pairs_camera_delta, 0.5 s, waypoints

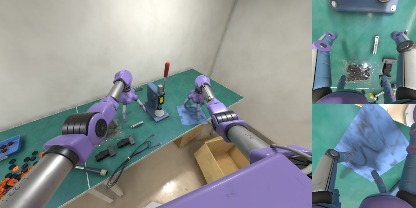R 322 30 1031, -5 70 71, -100 1 -7, 75, tips 0 -46 179, 146 0 157, 0 49 179, -146 0 157. L -193 39 879, 0 72 69, 98 13 -14, 195, tips 0 110 179, 110 0 179, 0 -110 179, -110 0 179. Camera 784, 0 -72 -69

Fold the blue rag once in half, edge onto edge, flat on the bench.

R: position x=+68 y=+21 z=-58 rotation rx=+0.6 ry=-3.5 rz=+18.4 grip=-49 thumb thumb_x=+0 thumb_y=+25 thumb_z=-7 index index_x=-5 index_y=+0 index_z=+5 middle middle_x=+0 middle_y=-33 middle_z=-10 ring ring_x=+4 ring_y=+0 ring_z=+4 | L: position x=+0 y=+0 z=+0
